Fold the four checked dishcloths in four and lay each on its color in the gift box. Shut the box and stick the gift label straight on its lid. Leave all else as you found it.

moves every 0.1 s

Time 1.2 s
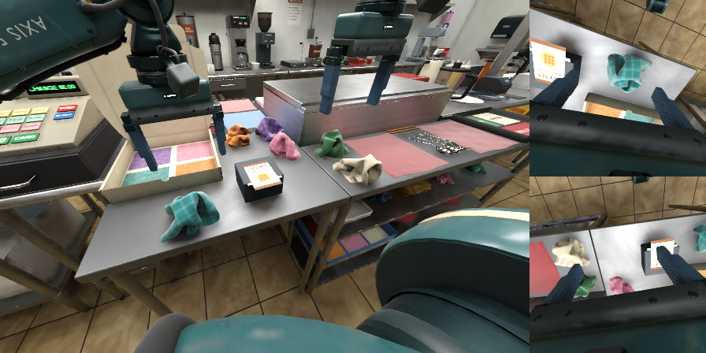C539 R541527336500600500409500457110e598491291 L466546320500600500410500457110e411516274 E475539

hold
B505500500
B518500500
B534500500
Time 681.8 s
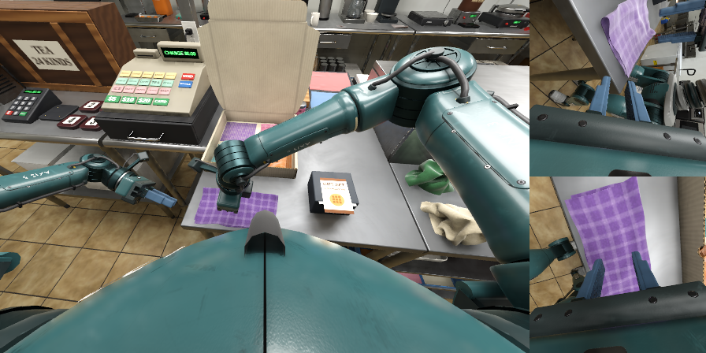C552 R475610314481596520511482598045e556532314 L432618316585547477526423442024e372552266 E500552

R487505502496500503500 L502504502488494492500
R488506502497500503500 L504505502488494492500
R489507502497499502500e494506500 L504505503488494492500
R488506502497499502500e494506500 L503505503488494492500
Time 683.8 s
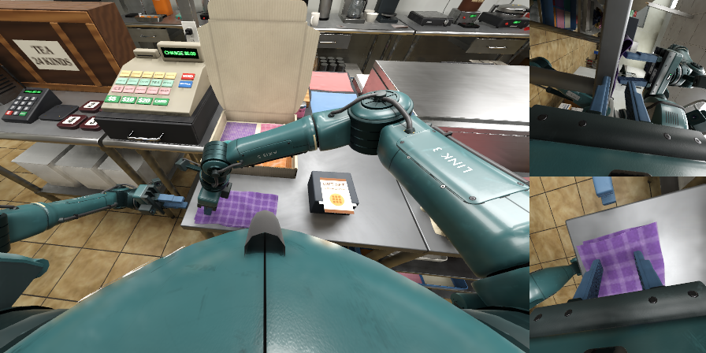C552 R458621317470595503510500599048e546545313 L438624320600500490500400500024e382569274 E500552

R501507500 L505500499
R501507500 L505501500
hold
L501500500
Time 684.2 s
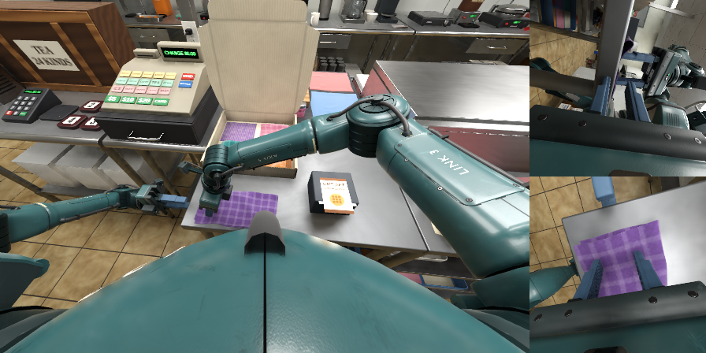C552 R458623317470595503510500599048e546546313 L439624320600500490500400500024e382570274 E500552

R500502500
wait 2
R495502500
R491502500500500501500
R489502500
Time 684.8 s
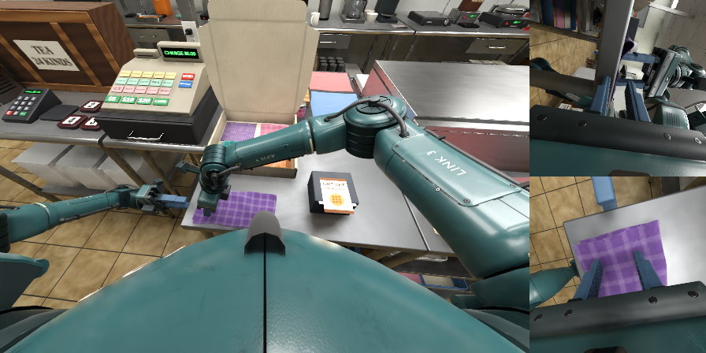C552 R457623317469595503510500599048e545547312 L439624320600500490500400500024e382570274 E500552

R489502501501500502500
R489501501
R489501501500500502500
R489501501
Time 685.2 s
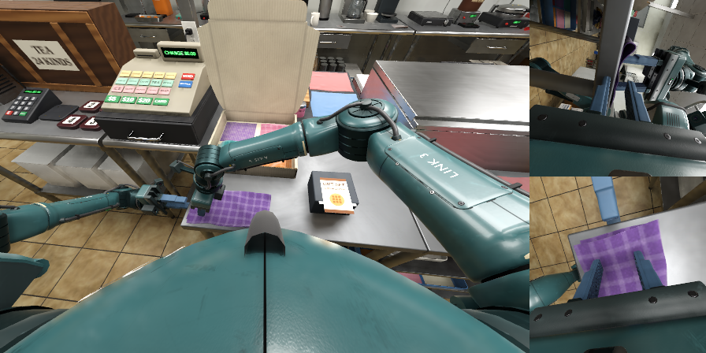C552 R452623318467594503510500600048e542548312 L439624320600500490500400500024e382570273 E500552

R490501502501500502500
R490501501
R490501501500500502500
R489502501
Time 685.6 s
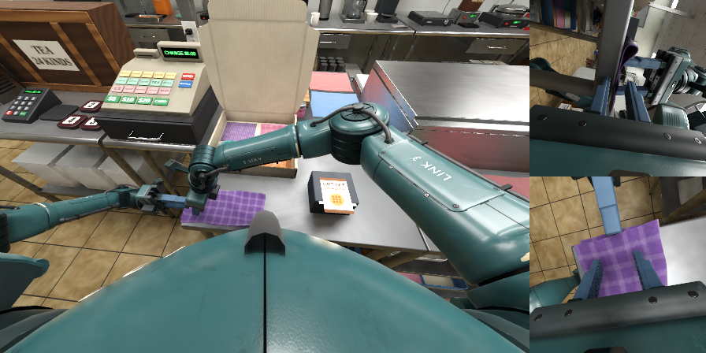C552 R448623318465593504510500600048e539549311 L439624320600500490500400500024e382570273 E500552

R489501501500500502500
R489501501
R490502501501500501500
R494502501501501501500
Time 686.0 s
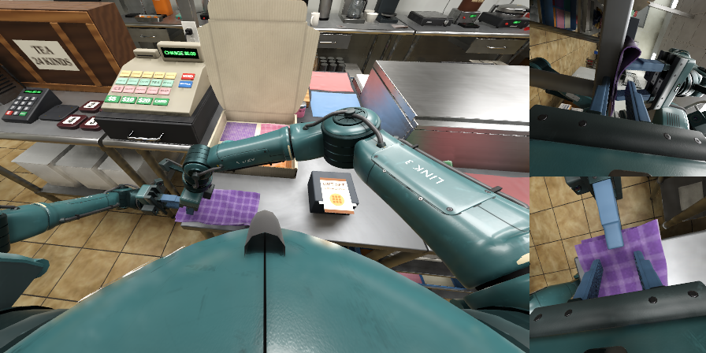C552 R443623319463593504510500600048e536550310 L439624320600500490500400500024e382570273 E500552

R498502500
hold
hold
L501501500500500500476
hold
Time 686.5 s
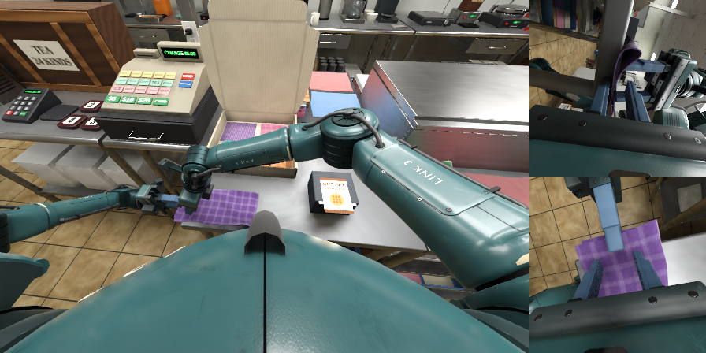C552 R443623319462592504511500599048e535551310 L439624320600500490500400500021e382570274 E500552

L501501500
hold
hold
hold
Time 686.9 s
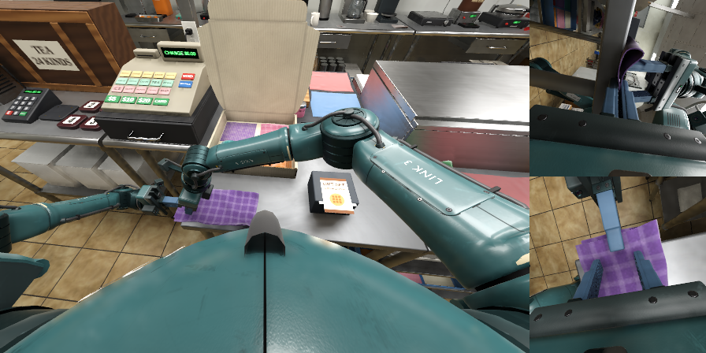C552 R443623319462592504511500599048e535551310 L439624320600500490500400500003e382570274 E500552

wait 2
R501496499
R502491499500500499500
R503488499500500499500
R506487499500500499492 L501499500
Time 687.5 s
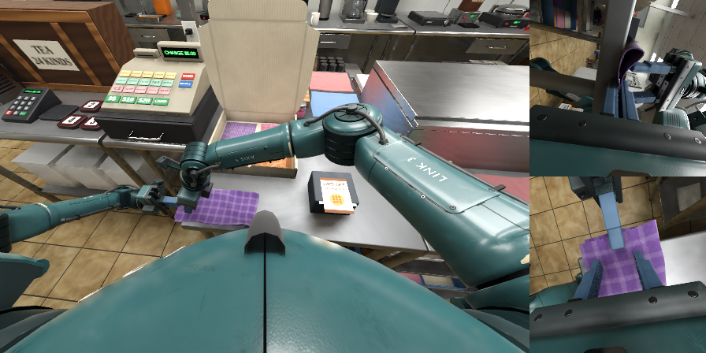C552 R444620318463593504511500599048e536548310 L439624320599500490500400500003e382570274 E500552

R513483501500500501500 L501497500500500502500
R519479503500501502500 L501494500501500505500
R523478502500501503500 L500493500501500506500
R525480501500501503500 L499493500500500505500
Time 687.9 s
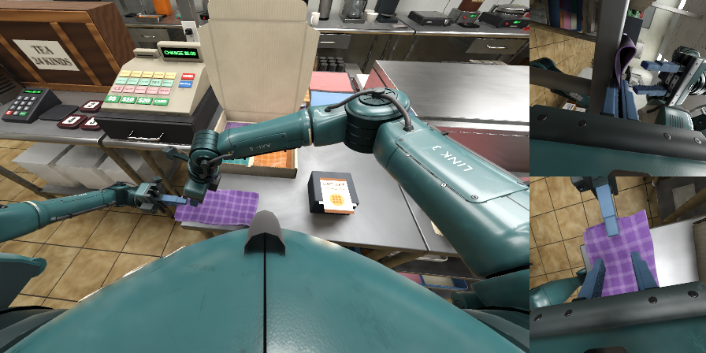C552 R451611319461592505511500599040e546543313 L439622320599506490506400499003e379566272 E500552

R525480502500501504500 L499494500500500506500
R524479501500501504500 L499494500501500506500
R524479500501501503500 L499493500501500506500
R524480501501501503490 L499492500500500506500
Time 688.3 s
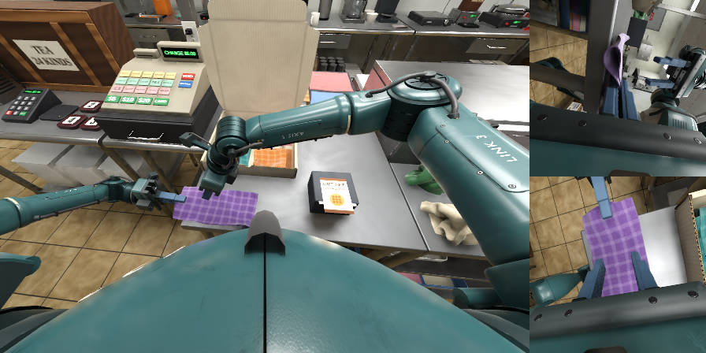C552 R462602319456589507513499599040e560538314 L439619320598514490514401499003e376561270 E500552

R524483504500501503500 L501489500501500509500
R525488507500502504500 L504486500501500511500
R525489508501502504500 L505483500501500512500
R524488508501502505500e531494493 L505483500501500512500e494489494
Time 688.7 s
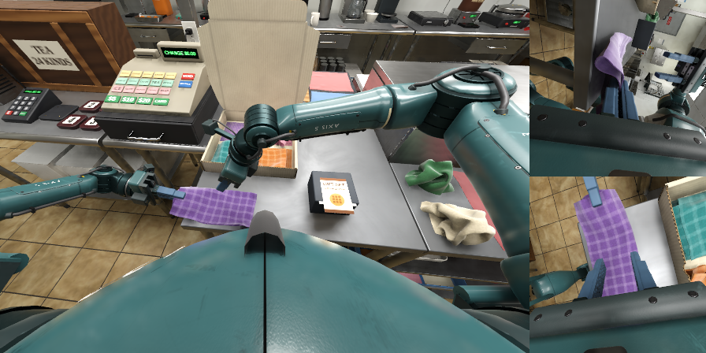C552 R473596322451587509516499599034e574536312 L440614320595529490529404497003e372554266 E500552

R524488508500502505500 L505483500501500512500e493480492
R524489508500503504500 L505484500502499512500
R525490508501503504500 L506484500502500512500
R525489507501502504500 L505484499501500512500
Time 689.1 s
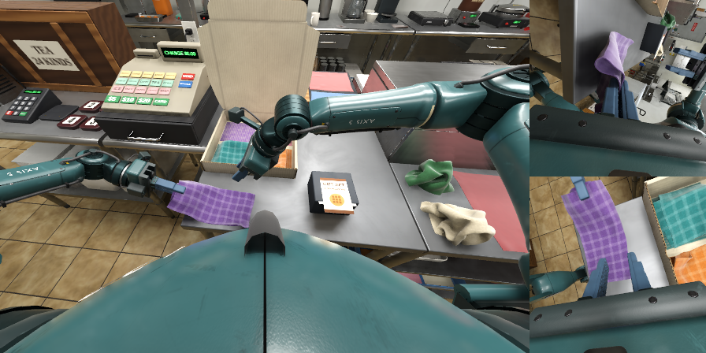C552 R484591325445583512520499598030e587535308 L443607320588546492546411495003e369546263 E500552

R525489507501502504500 L505483500501500513500
R525488507501502505500 L505483501501500513500
R525489507500502505500 L504483501501500512500
R523491507500502504500 L504483501501500512500
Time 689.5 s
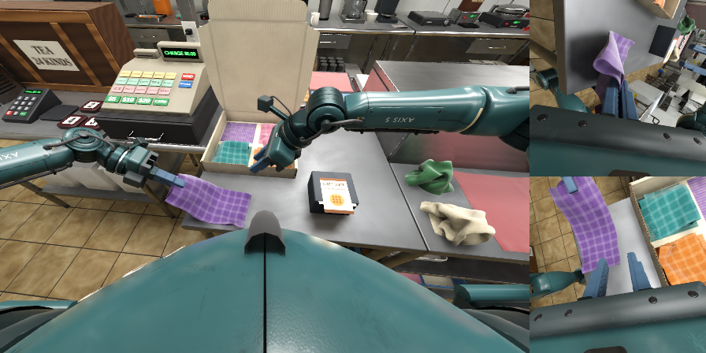C552 R495586328440579515523499597030e600535301 L445599320578562493562422494003e368542261 E500552

R518494509501502503500 L507483501501500511500
R513498511501502503500 L510483502501500511500
R510500513500502503500 L512483503501501511500
R510500514501502502500 L512482503501501511500
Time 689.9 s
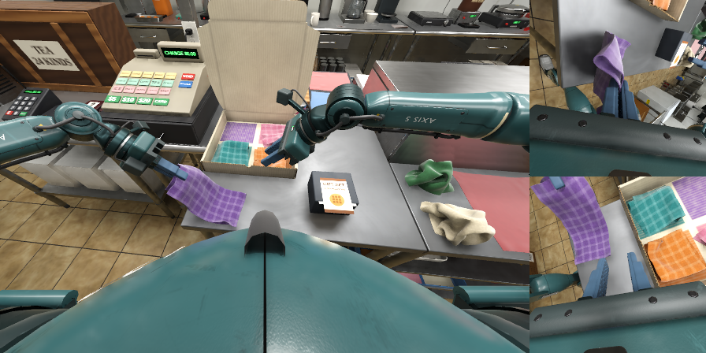C552 R501584332437575517526500597030e606537296 L449592321566575494574433492003e369538264 E500552

R510499513501502502500 L512482502500500511500
R509498512501501503500 L512481503501499511500
R510499512501501503500 L512482503501500510500
R510499512501502502500e506500495 L512482503501500510500
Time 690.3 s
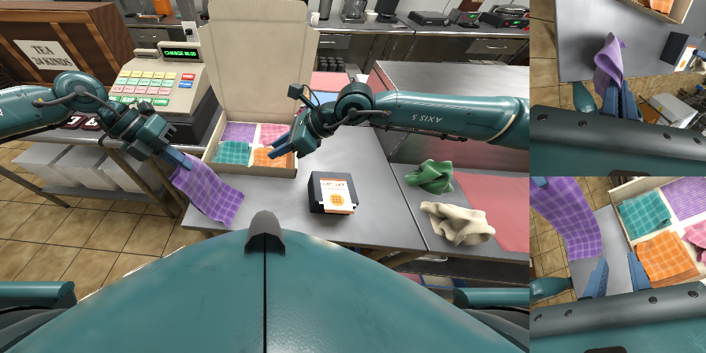C552 R506584338434573520528499596030e609538294 L454584322553584495584446492003e372534271 E500552

R510499512500502502500e505499496 L512482503501500511500
R510499513501502502500 L511481502501500511500e513482520
R510499513501502503500 L511481502501500511500e515479520
R509499513 L512481503501500511500e516479520
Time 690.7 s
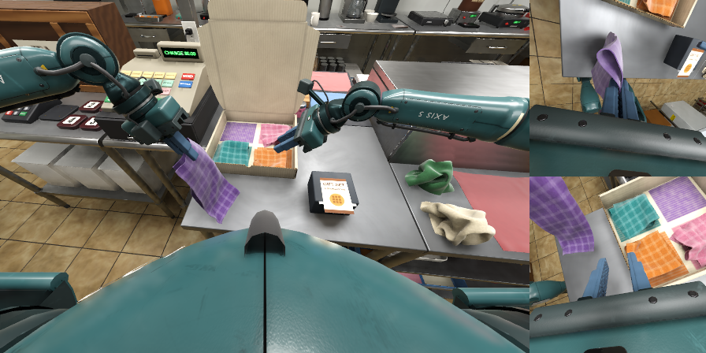C552 R510583343432570522531499595030e611538292 L459575323539592497592461491003e378527280 E500552

R509500513500501502500 L511481503501500511500
R509499513501502503500 L510481503501502510500
R507500510 L507483503502508508500
R505500509501501502500 L503486505504513505500
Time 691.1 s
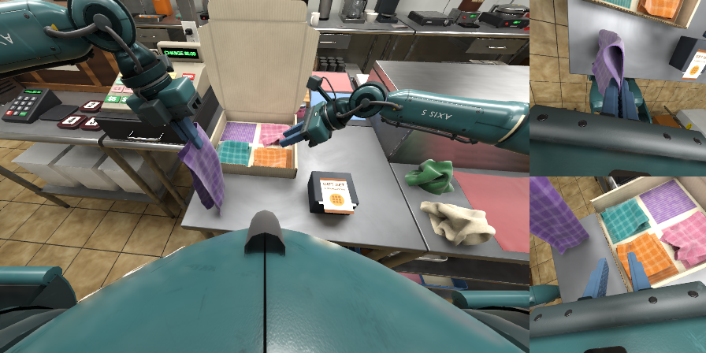C552 R514583349430567524533499594030e612540291 L463567324525597498596475485003e385519287 E500552

R503500508 L501487507504516504500
R503500508500501501500 L502488507504517503500
R502500508500501501500 L503488507505517503500
R503501508501501502500 L503487506505517504500
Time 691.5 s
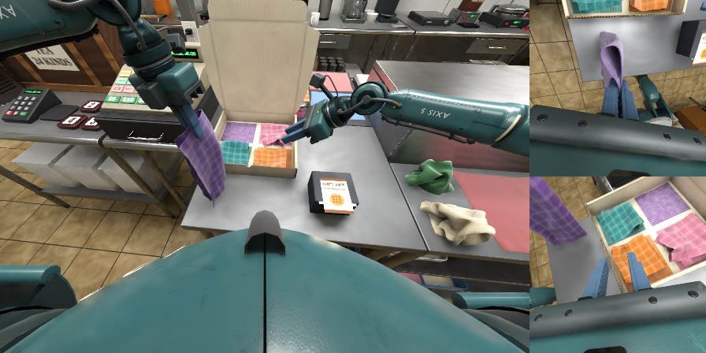C552 R515583352429566525534500594030e612541291 L464562327519598499590482461002e389517290 E500552

R503500508 L502487506504517504500
R503500508501501502500 L502487507504517504500
R503501509 L502487507505517503500
R504501509500501501500 L502487507505517503500
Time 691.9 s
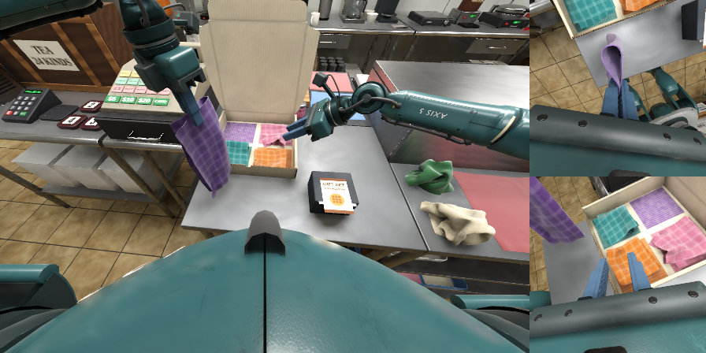C552 R516583355428564527535499594030e612543291 L464557330514599500580489441002e393514293 E500552

R503500508500501501500 L503487507505517504500
R503501508501501502500 L503488507504517504500e510490504
L502492509504517504500
R501500502500500500500 L501496511505517504500
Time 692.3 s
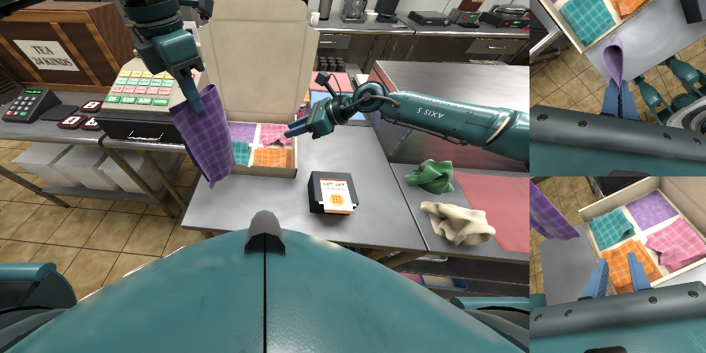C552 R518584359427562528536500593030e611544291 L466551334509600505560499420002e397511295 E500552

L501497512505517503500
L501497512504516503500
L502497512504516504500
L502497512505517504500
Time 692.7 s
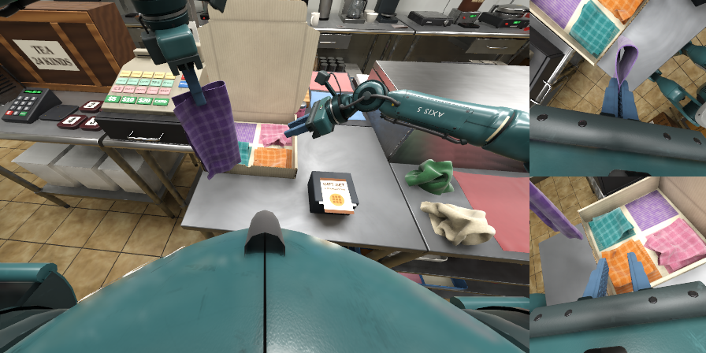C552 R518584359427562528536500593030e611544291 L466550339505599509537507408002e400511297 E500552

L501497512505517504500
L501498512505517503500
L501498512505517503500
L501497512505517504500
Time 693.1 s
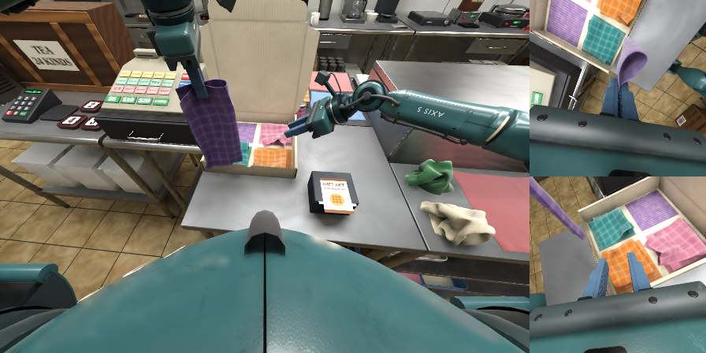C552 R518584359427562528536499593030e611544291 L467549345503599516512515402002e402511298 E500552

L502497512505517504500
L502497511504515503500
L501498507502509502500
hold
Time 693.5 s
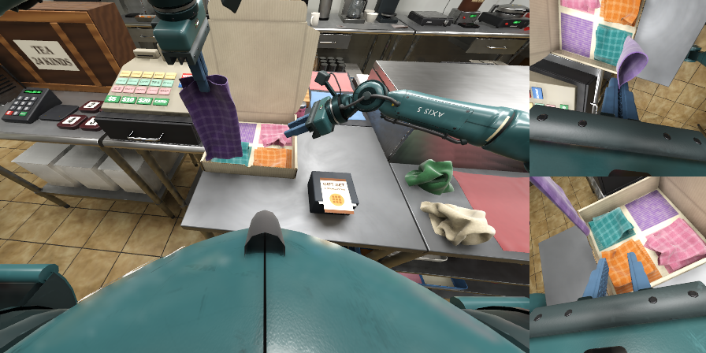C552 R518584359427562528536499593030e611544291 L468547349503598520491521403002e404511300 E500552

hold
hold
hold
hold
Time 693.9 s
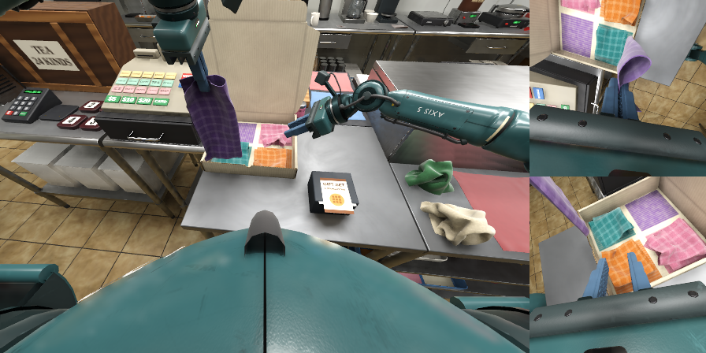C552 R518584359427562528536499593030e611544291 L468547349502598520491521403002e404511300 E500552

L500500500500501500500
hold
hold
hold
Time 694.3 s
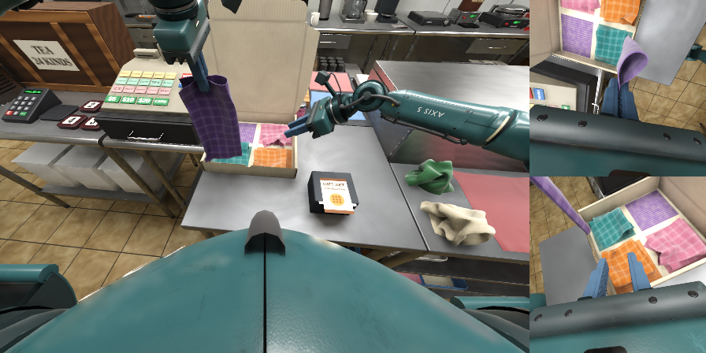C552 R518584359427562528536499593030e611544291 L468547349503598520490521403002e404511300 E500552

hold
hold
hold
hold
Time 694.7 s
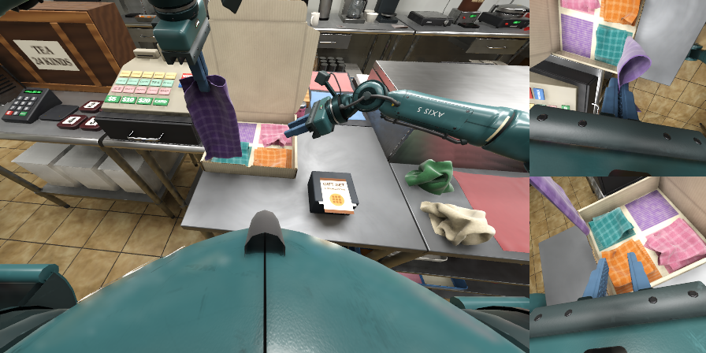C552 R518584359427562528536499593030e611544291 L468547349503598520490521403002e404511300 E500552

hold
hold
hold
hold
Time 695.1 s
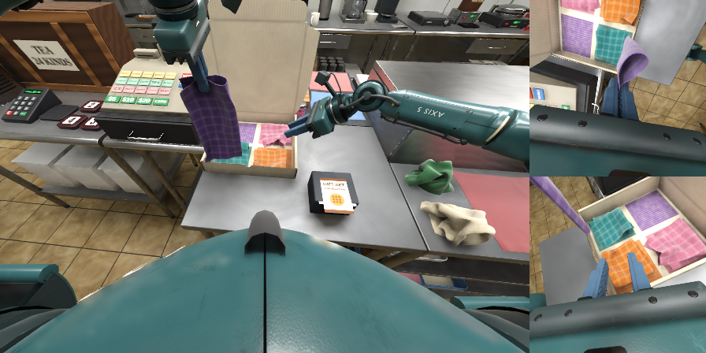C552 R518584359427562528536499593030e611544291 L468547349503598520490521403002e404511300 E500552

hold
hold
hold
hold
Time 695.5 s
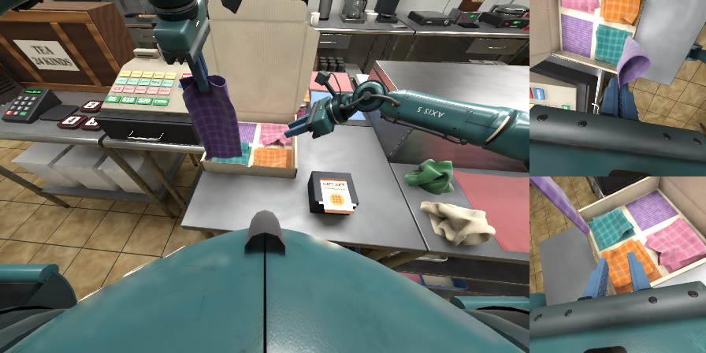C552 R518584359427562528536499593030e611544291 L468547349503598520490521403002e404511300 E500552

hold
hold
hold
hold
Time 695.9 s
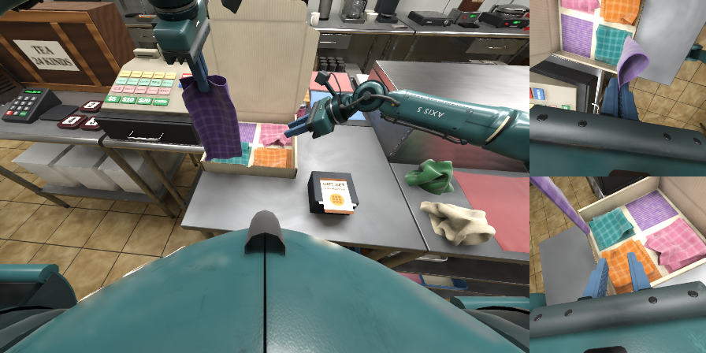C552 R518584359427562528536499593030e611544291 L468547349503598520490521403002e404511300 E500552

hold
hold
hold
B509500500
B525500500
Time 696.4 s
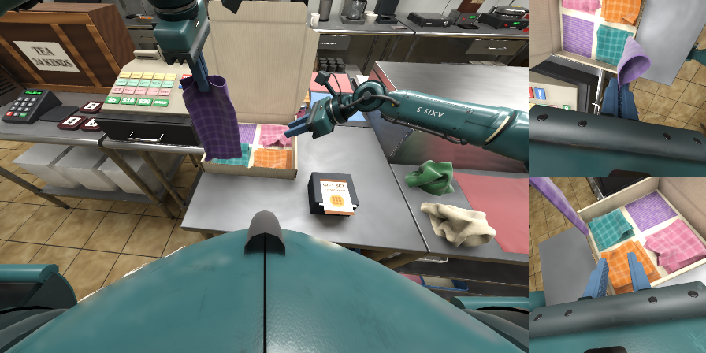C552 R518583359427562528536499593030e611544291 L468547349503598521490521403002e404511299 E500552

B540500500
B548500500
B548500500
B539500500
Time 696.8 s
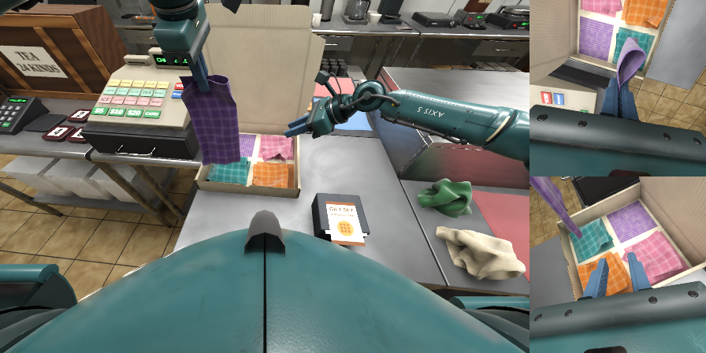C552 R518584359427563528536500593030e611544288 L468548349503598520490520403002e404511297 E500552

B523500500
hold
hold
hold
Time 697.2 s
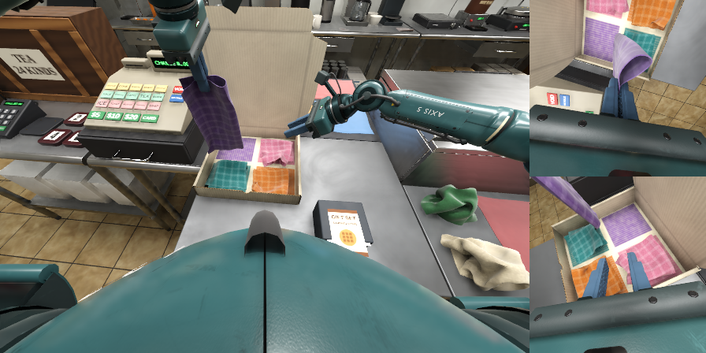C552 R518583359427562528536499593030e611544292 L468547349503598521490521403002e404511300 E500552

hold
hold
hold
hold
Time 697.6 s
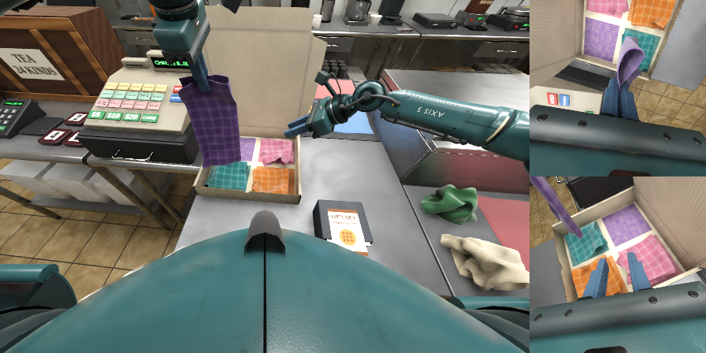C552 R518584359427562528536499593030e611544291 L468547349503598520490521403002e404511300 E500552

hold
hold
hold
hold
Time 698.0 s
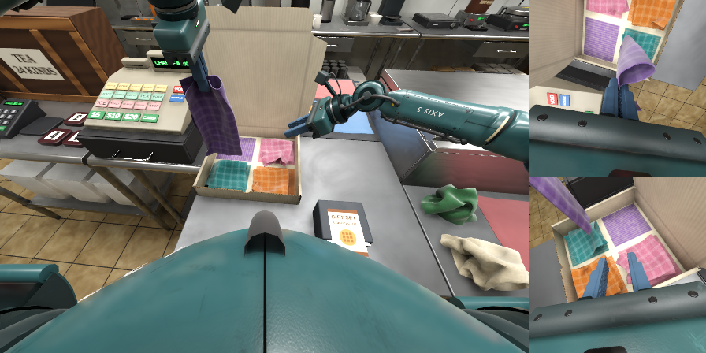C552 R518584359427562528536499593030e611544291 L468547349503598520490521403002e404511300 E500552

hold
hold
hold
hold
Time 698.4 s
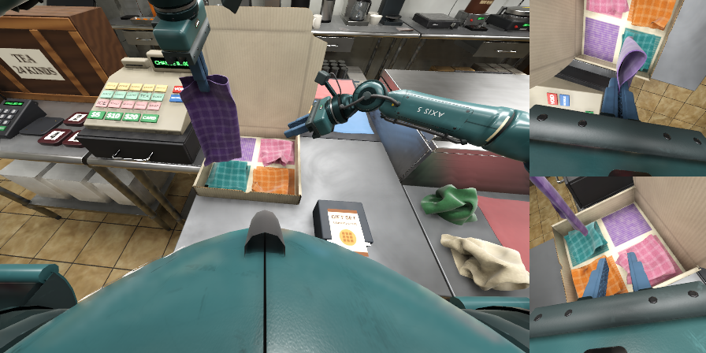C552 R518584359427562528536499593030e611544291 L468547349503598520490521403002e404511300 E500552

hold
hold
hold
hold
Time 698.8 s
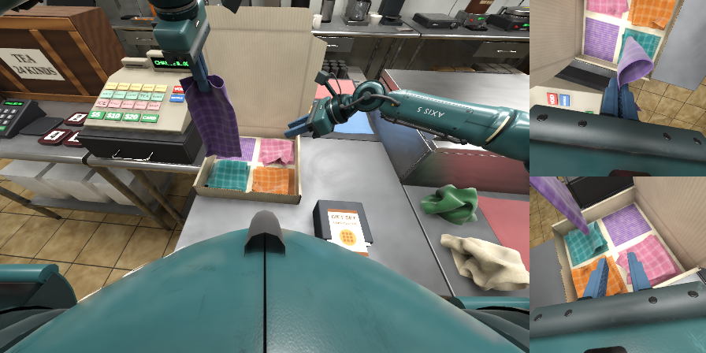C552 R518584359427562528536499593030e611544291 L468547349503598520490521403002e404511300 E500552

hold
hold
hold
hold
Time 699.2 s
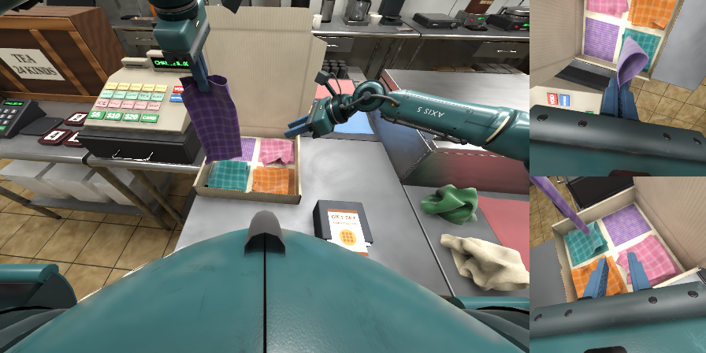C552 R518584359427562528536499593030e611544291 L468547349503598520490521403002e404511300 E500552

hold
hold
hold
hold
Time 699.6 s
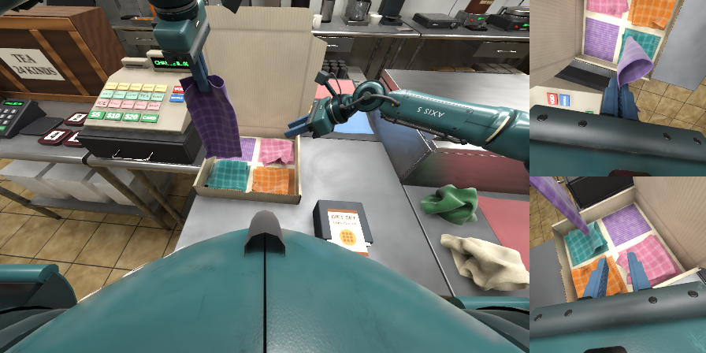C552 R518584359427562528536499593030e611544291 L468547349503598520490521403002e404511300 E500552

hold
hold
hold
hold
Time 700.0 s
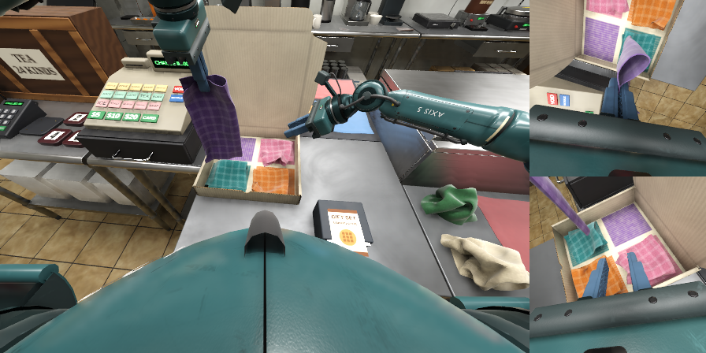C552 R518584359427562528536499593030e611544291 L468547349503598520490521403002e404511300 E500552

hold
hold
hold
hold
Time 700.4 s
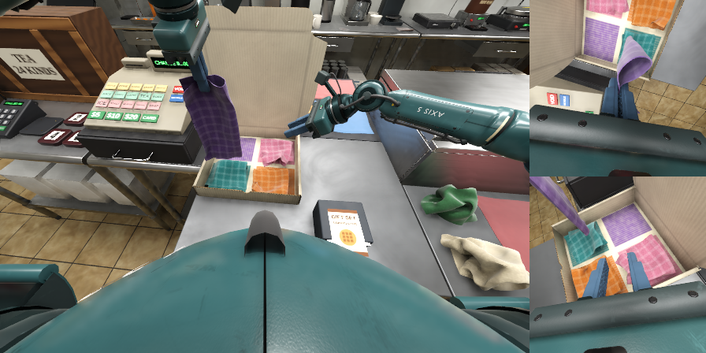C552 R518584359427562528536499593030e611544291 L468547349503598520490521403002e404511300 E500552

hold
hold
L501501506501501500500
L503502511
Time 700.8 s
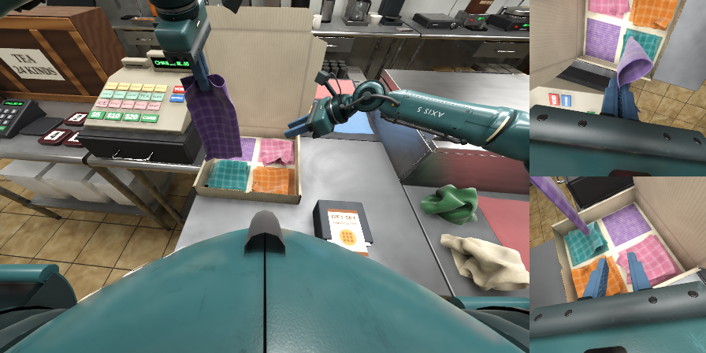C552 R518584359427562528536499593030e611544291 L468547350503598521489521403002e404511300 E500552

L504503513501502500500
L504503512
L503502512502502500500
L503501513502502500500
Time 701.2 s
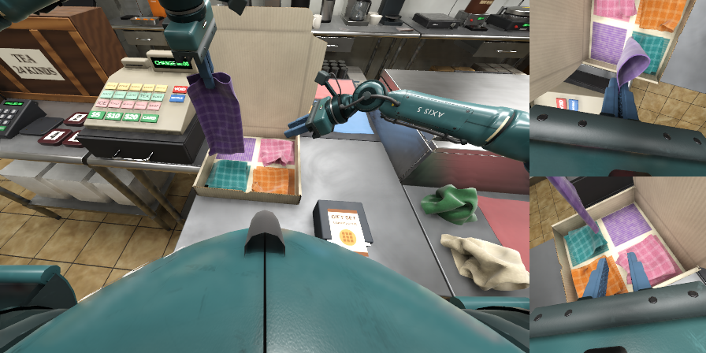C552 R518584359427562528536499593030e611544291 L470549356503597523486523404002e407512302 E500552

L503501513501502500500
L504502512501502500500
L503505509502502499500
L502508506
